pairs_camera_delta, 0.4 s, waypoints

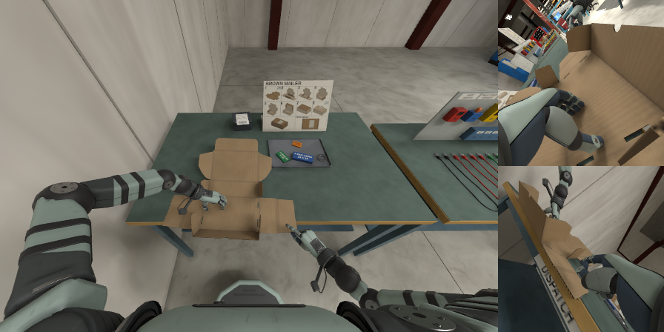R 182 273 649, -33 12 94, -43 -90 -3, 0, tips 28 66 79, 24 92 102, 4 34 54, -8 32 50. L -151 186 738, 2 68 73, -99 10 -8, 58, tips 13 -2 104, 17 -73 105, 4 -73 104, -10 -75 102. Base. Head 0 50. Camera 1559, 0 -64 -77

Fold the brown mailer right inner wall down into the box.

R: position x=+8 y=+18 z=-1 rotation rx=+3.1 ry=+0.9 rz=+4.9 middle middle_x=+0 middle_y=+0 middle_z=+0 ring ring_x=+0 ring_y=+0 ring_z=+0 | L: position x=-3 y=+9 z=+7 rotation rx=-0.7 ry=-0.3 rz=+0.1 grip=-2 thumb thumb_x=-1 thumb_y=-3 thumb_z=+0 index index_x=+0 index_y=-1 index_z=+0 middle middle_x=-1 middle_y=-1 middle_z=+1 ring ring_x=+0 ring_y=+0 ring_z=+0 | base forward=+0 left=+0 turn_left=+0.0 | head pan=-0.1 tilt=-0.1
